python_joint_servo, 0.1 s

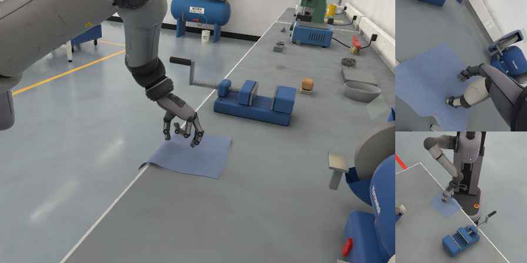R joints 130 24 43 120 79 71 -49, 460 -93 832, -1 1 -100, 75 -67 -1, 50, tips 13 8 105, 20 70 106, 5 71 105, -8 33 56. Torso joints 657. Camera 161 -702 1197, 44 78 -45, 89 -45 8
arm.servo_j([2.276, 0.414, 0.745, 2.100, 1.386, 1.243, -0.849])
arm.gripper.move(0.050)
arm.move_thumb(0.013, 0.008, 0.105)
arm.move_index(0.020, 0.070, 0.106)
arm.move_middle(0.005, 0.071, 0.105)
arm.move_ring(-0.008, 0.033, 0.056)
torso.move(0.657)

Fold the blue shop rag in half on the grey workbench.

arm.servo_j([2.262, 0.406, 0.740, 2.098, 1.374, 1.238, -0.835])
arm.move_thumb(0.013, 0.008, 0.104)
arm.move_index(0.021, 0.070, 0.106)
arm.move_ring(-0.008, 0.034, 0.055)
